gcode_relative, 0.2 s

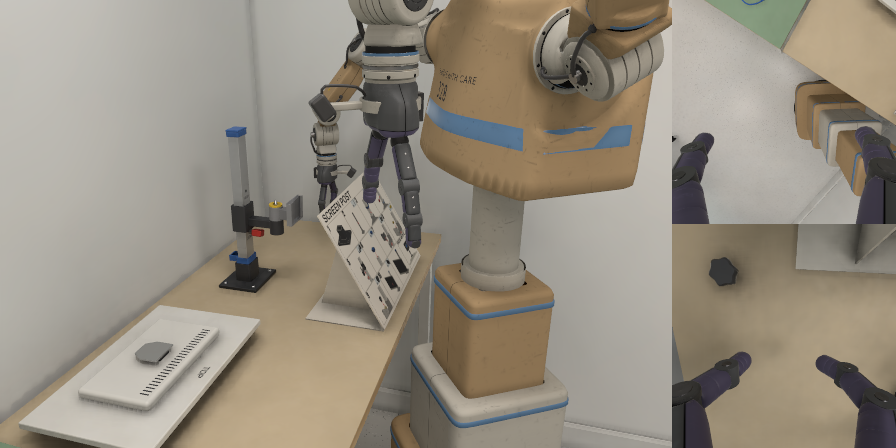R 191 -634 873, 0 0 -100, 55 84 0, 59, tips 0 -39 146, 0 37 146. L 350 347 1226, 0 0 -100, 0 -100 0, 126, tips 0 75 146, 0 -74 147. Base. Camera 558 925 1447, -23 -91 -36, -97 25 -3

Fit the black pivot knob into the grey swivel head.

T1 G91 G1 X-27.5 Y-20.5 Z-9.1 A-0.1 B-0.2 C-0.9 S59.5
